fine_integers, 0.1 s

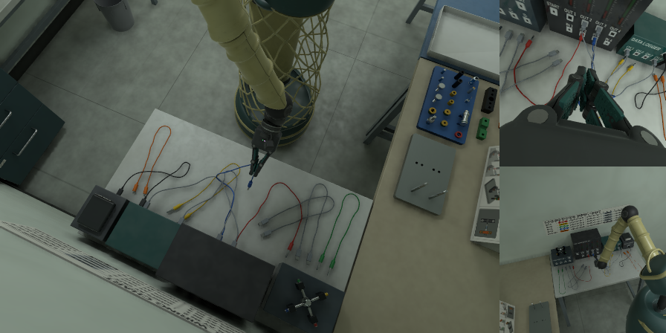R 688 -430 192, 52 -48 -71, -68 -73 0, 3. Base. Camera 983 -580 1175, -30 13 -95, 34 94 2
68778,-43033,19202,24838,-9780,10290,252,0,0,0

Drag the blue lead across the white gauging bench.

67434,-41481,16513,24815,-9821,10278,6,1,-2,-2
